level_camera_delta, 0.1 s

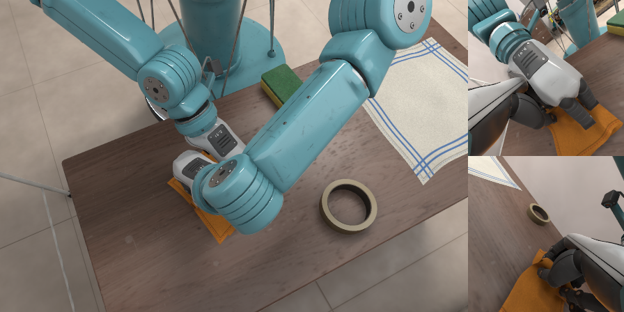R 1 575 259, 1 100 -1, 72 -2 -69, 2, tips 16 41 121, 21 56 124, 4 59 124. L -53 560 224, 1 100 -1, 72 -1 -69, 1, tips 16 -35 125, 26 -50 125, 4 -51 126. Camera 1099, 0 89 46, 100 0 0

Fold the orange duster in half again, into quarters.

R500480500498500498498t501509497i500490497m500497499 L500482499498500497499t502475491i493514494m501510495
